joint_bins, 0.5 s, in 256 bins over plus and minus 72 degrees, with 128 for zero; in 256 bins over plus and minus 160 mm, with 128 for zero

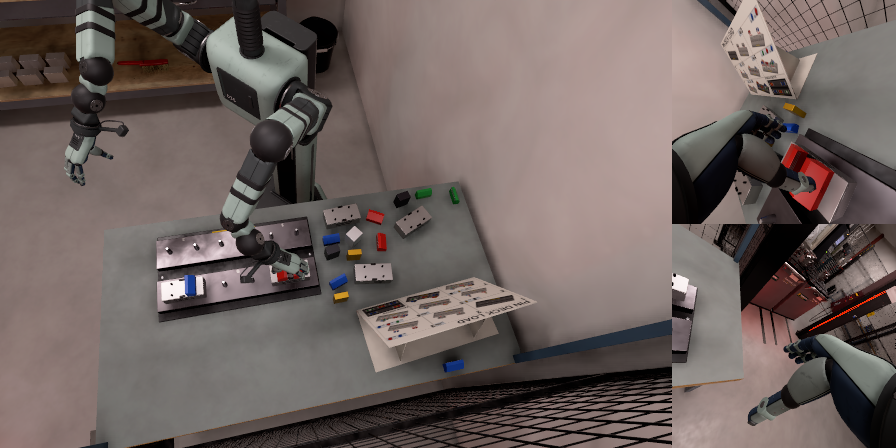R joints 152 19 32 109 38 -9 -9, 539 -159 1178, 0 0 -100, 100 0 0, 81, tips 13 -10 103, 18 89 104, 3 90 105, -11 90 102. L joints 131 13 4 100 55 -31 80, 435 403 1023, 1 -1 -100, 44 -90 1, 70, tips 12 3 105, 17 -81 105, 3 -80 105, -11 -81 103. Torso joints 821. Base. Camera 689 636 2129, -38 -17 -91, -56 82 8

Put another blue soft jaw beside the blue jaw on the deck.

128 128 128 128 128 128 128 255 128 128 128 128 128 128 128 128 128 128 128 128 124 153 113 117 132 118 141 222 128 128 128 128 128 128 128 128 128 128 128 128 128 128 128 128
